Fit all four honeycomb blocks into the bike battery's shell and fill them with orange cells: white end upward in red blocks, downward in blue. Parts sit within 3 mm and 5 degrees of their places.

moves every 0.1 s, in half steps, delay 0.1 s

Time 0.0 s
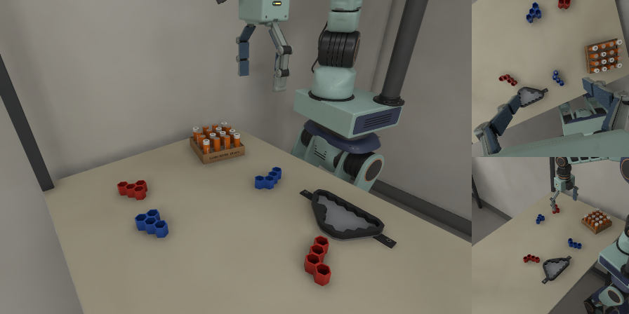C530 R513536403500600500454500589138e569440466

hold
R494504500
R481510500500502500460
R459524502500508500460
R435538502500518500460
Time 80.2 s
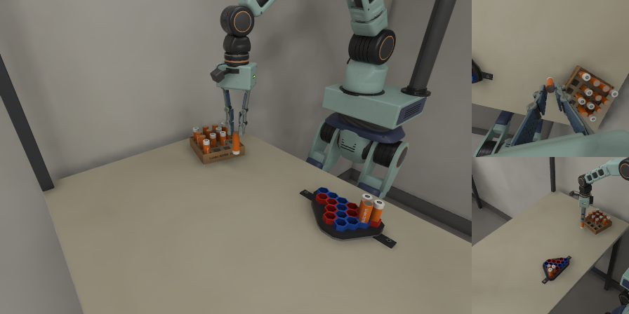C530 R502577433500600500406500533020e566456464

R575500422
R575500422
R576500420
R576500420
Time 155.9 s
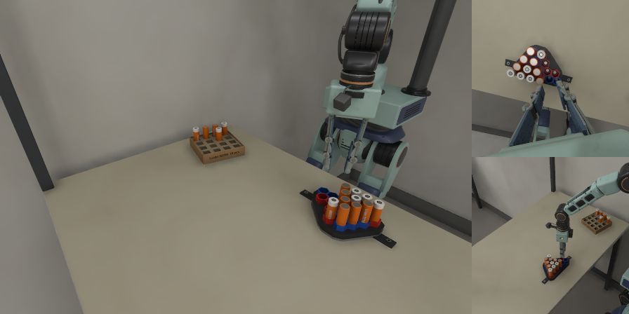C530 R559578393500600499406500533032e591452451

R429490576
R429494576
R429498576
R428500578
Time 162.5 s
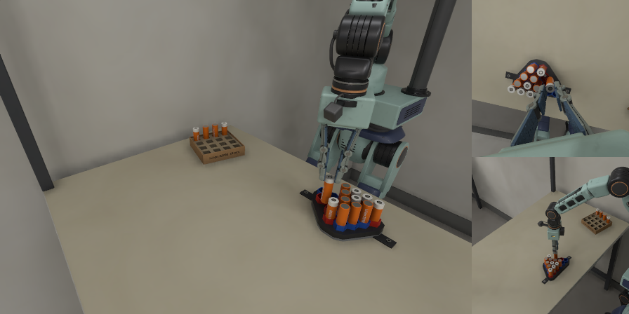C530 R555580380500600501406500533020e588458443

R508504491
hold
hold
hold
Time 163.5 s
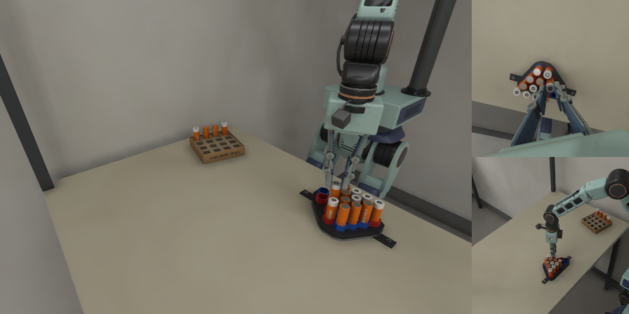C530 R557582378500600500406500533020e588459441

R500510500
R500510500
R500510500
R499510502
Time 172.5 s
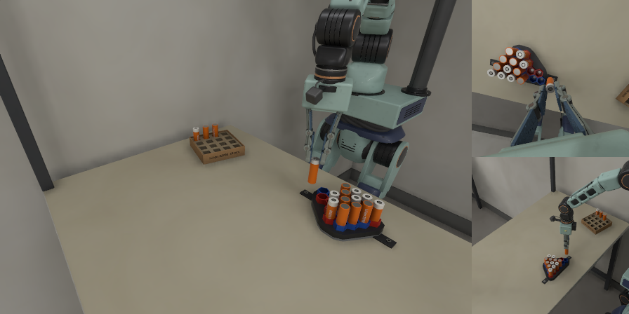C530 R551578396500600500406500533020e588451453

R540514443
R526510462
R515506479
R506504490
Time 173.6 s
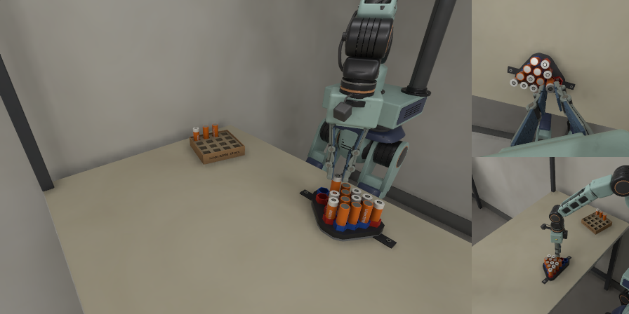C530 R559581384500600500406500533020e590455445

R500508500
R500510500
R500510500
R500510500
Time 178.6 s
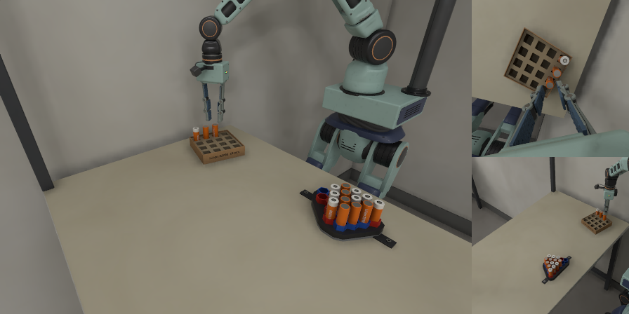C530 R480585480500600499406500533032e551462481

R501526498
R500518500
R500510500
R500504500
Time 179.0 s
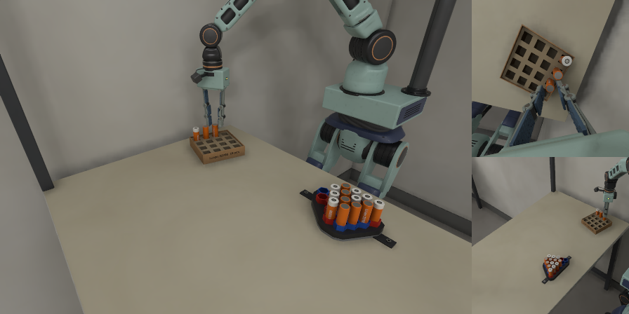C530 R480590480500600499406500533032e549464481

R500502500
R500500500500500500479
R500500500
hold
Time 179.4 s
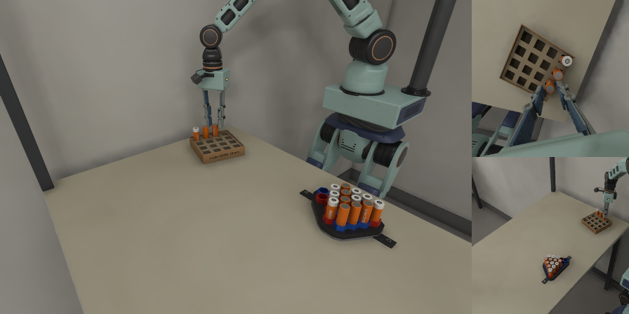C530 R480590480500600499406500533028e548464481

hold
hold
hold
hold
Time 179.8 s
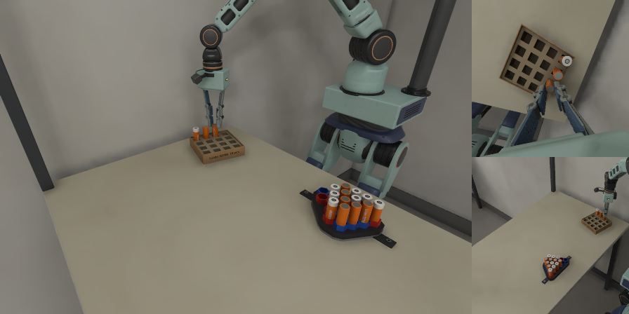C530 R480590480500600499406500533020e548464481

hold
R500484500
R500468500
R501452498
R508446491
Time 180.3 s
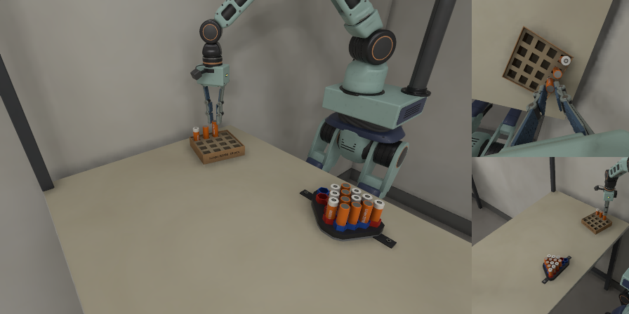C530 R481586480500600499406500533020e550463481

R526456469
R549474443
R569488423
R582496410
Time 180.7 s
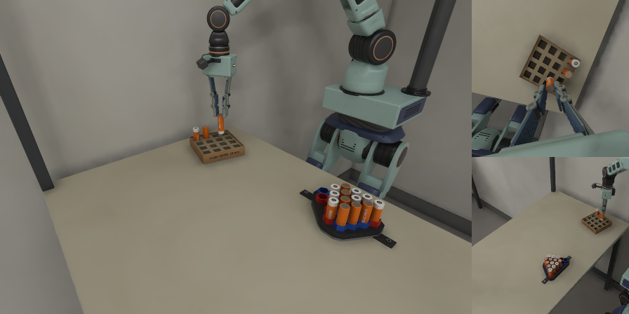C530 R488578471499600499406500533020e558457479

R586500403
R586502403
R585500405
R585500405
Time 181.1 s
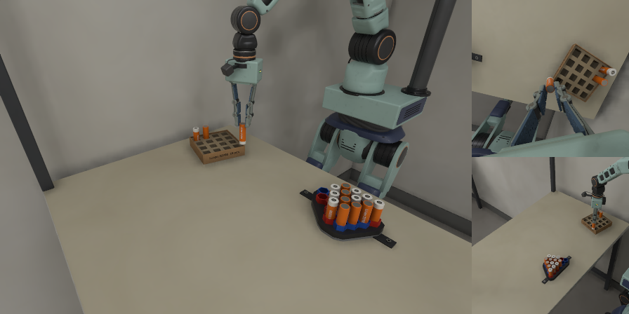C530 R508578450499600500406499533020e570451473

R586500403
R586500403
R585500405
R585500402
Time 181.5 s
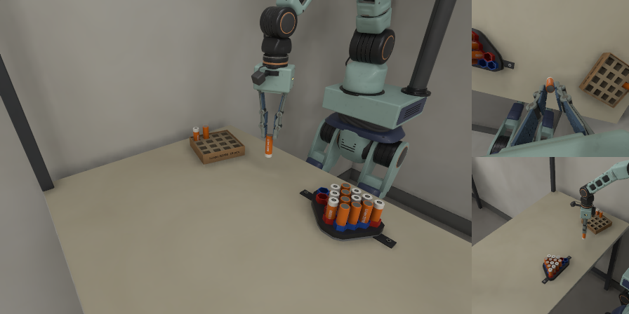C530 R527578429500600500406500533020e579448467

R583500404
R585502405
R583504408
R578506412
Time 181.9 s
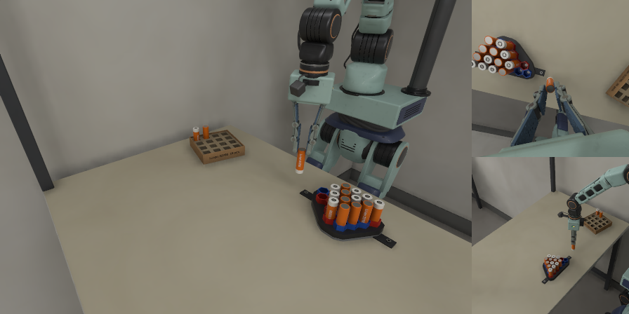C530 R546578408500600500406499533020e586449460

R566510423e524514458
R553514441
R535512463
R518506478
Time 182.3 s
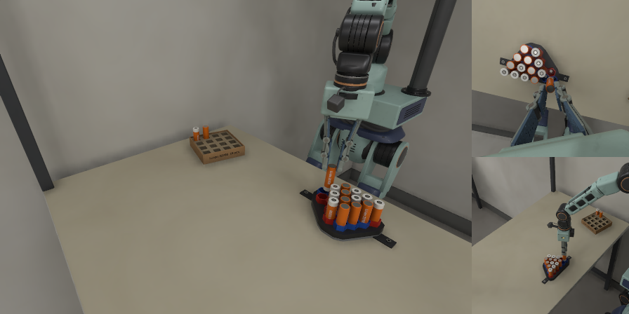C530 R560580393500600500406500533020e591452451

R509502489
hold
hold
hold
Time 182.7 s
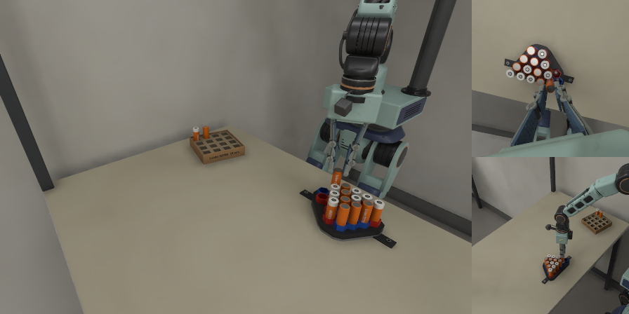C530 R562581391500600500406500533020e591453449

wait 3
R499502502
R499506502
R500508500
R500508500
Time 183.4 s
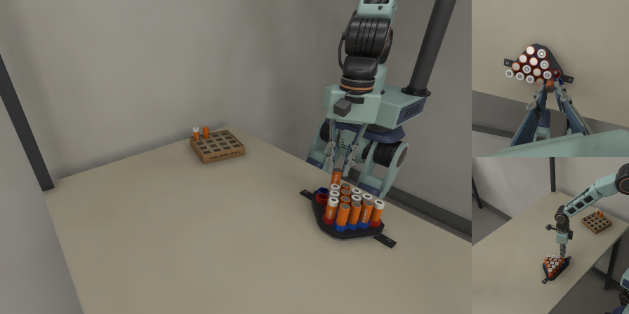C530 R561582391500600500406500533020e591453449

R500510500
R500510500
R500510500
R500510500
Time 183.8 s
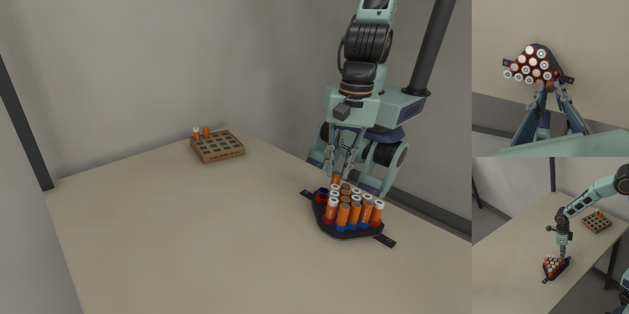C530 R561584391500600500406500533020e591453448

R500512500
R500510500
R500506500
hold
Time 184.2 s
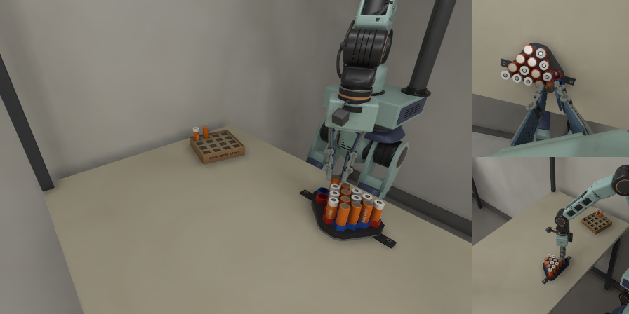C530 R561586391500600500406500533020e590454447

hold
R500500500
hold
R500500500500500500512
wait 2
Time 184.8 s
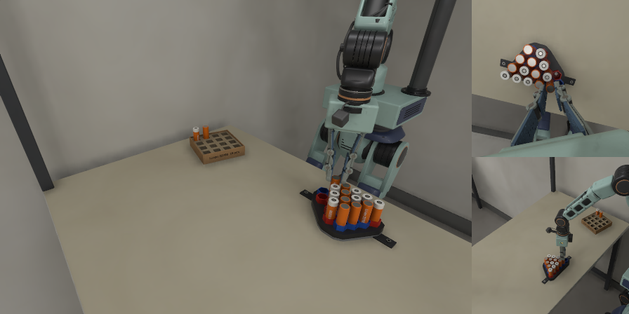C530 R561587391500600500406500533020e590455446

hold
hold
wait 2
R497486501
R491470506
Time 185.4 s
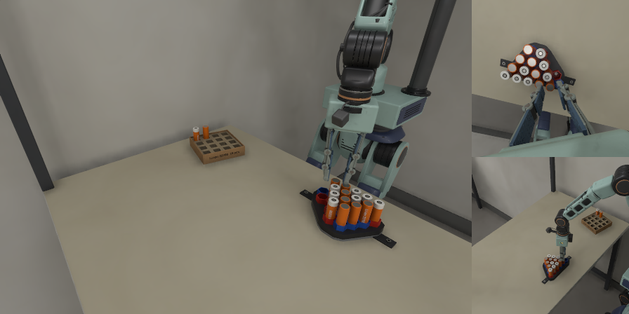C530 R561587391500600500406500533032e590455446

R470458526
R445460546
R427470561
R422482569
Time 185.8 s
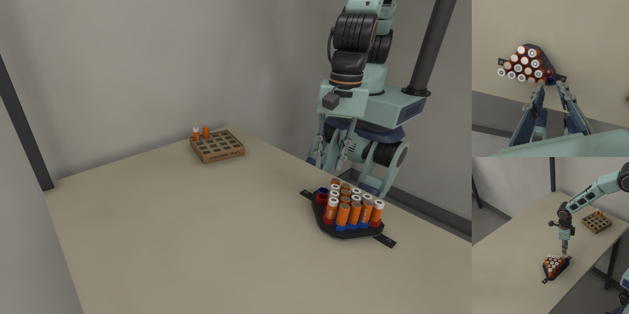C530 R555579396500600500406500533032e589451453

R418492571
R416496570
R416500570
R418500571
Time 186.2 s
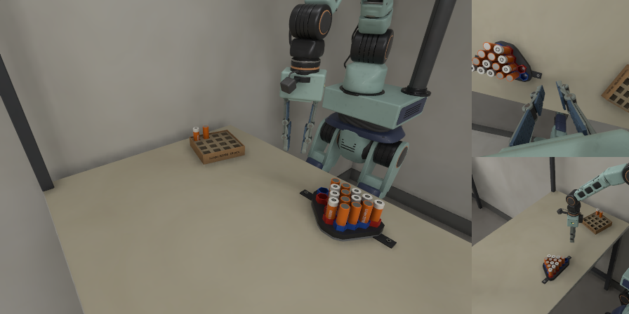C530 R536576412500600499406500533032e583449460

R415498572
R415498572
R415500572
R415500572502502501500
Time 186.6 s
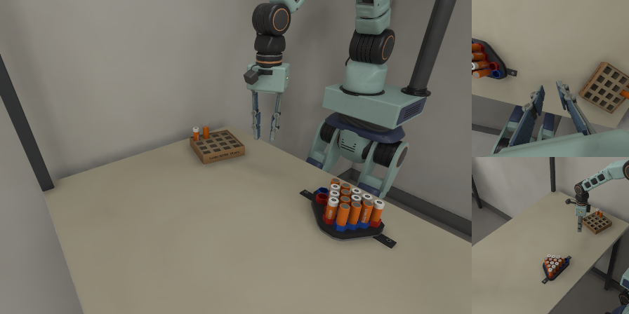C530 R518576427501600499406501533032e575451465

R418498571
R418498571
R418498571
R416500570
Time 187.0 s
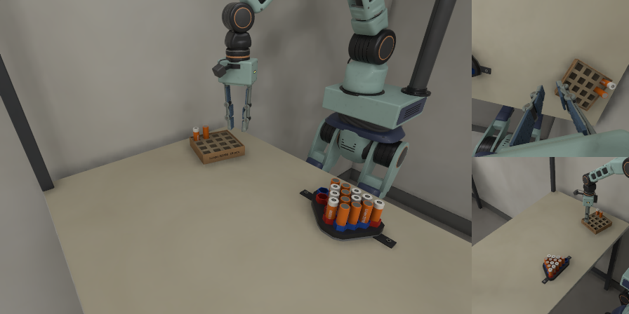C530 R499575443501600500406501534032e565455469

R416500570
R416502570e451534514
R416508570
R421516566
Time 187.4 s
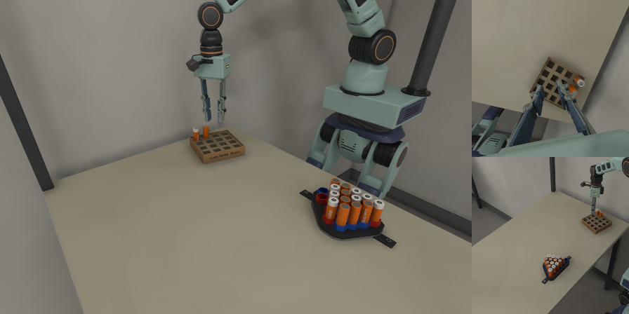C530 R480575459501600500406501534032e554461473

R435526556
R452534543
R474534524
R490528508
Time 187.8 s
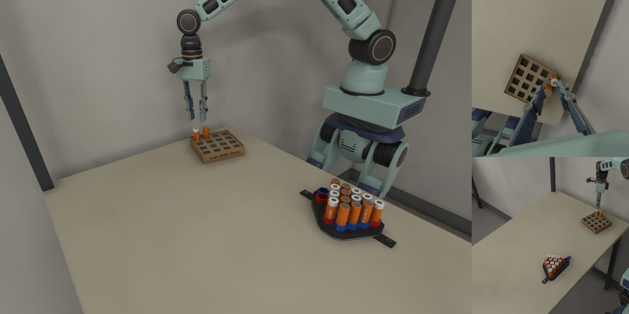C530 R466581471501600500406501534032e543471478

hold
R501504498
hold
hold
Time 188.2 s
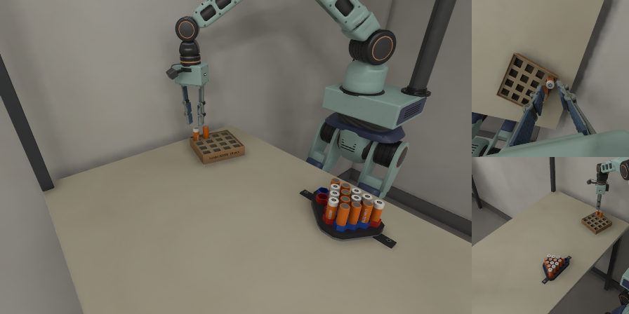C530 R464585472500600500406500534032e541473478

hold
R500512500
R498526499
R498528499
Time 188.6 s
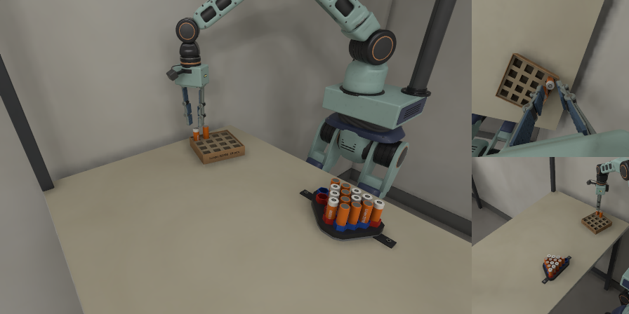C530 R464586472500600500406500534032e541473478

R500518500
R502510501
R500504500
hold
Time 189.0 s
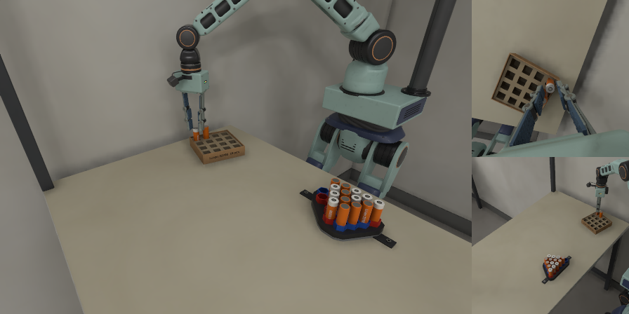C530 R464590472500600500406500534032e540475478

R500500500500500500479
hold
hold
hold
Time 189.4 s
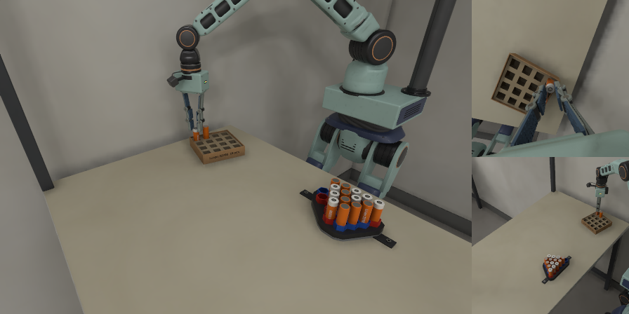C530 R464590472500600500406500534021e540475478

hold
hold
hold
hold
R500486500
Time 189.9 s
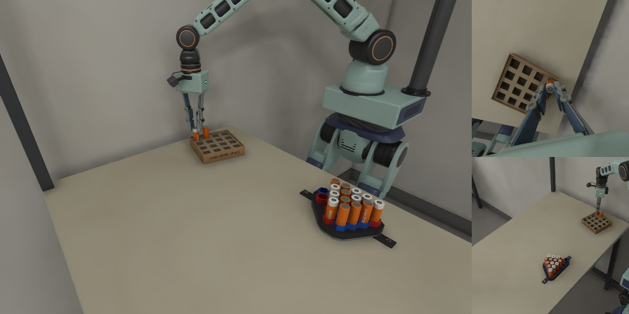C530 R464590472500600500406500534020e540475478

R500470500
R501454498
R506448494
R524454477
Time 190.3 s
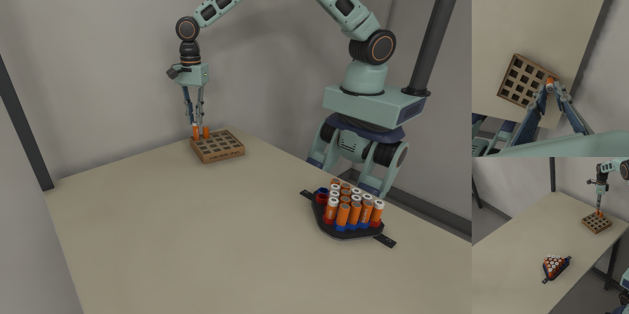C530 R464583471500600500406500534020e542473478

R544472459
R564486443
R573496432
R578500428
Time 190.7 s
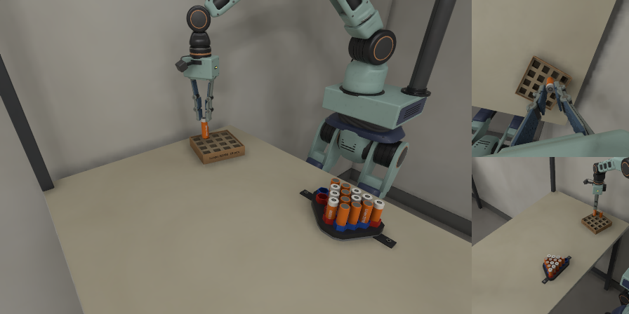C530 R475577462499600500406500534020e550465475

R577500430
R578500428
R577500430
R578500428
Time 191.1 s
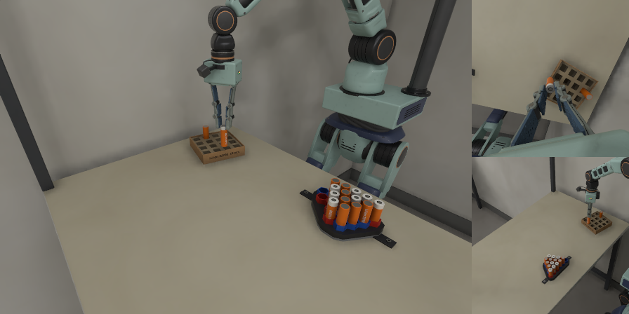C530 R493578446500600500406500534020e560458469

R575500429
R578500428
R578500428
R577500430
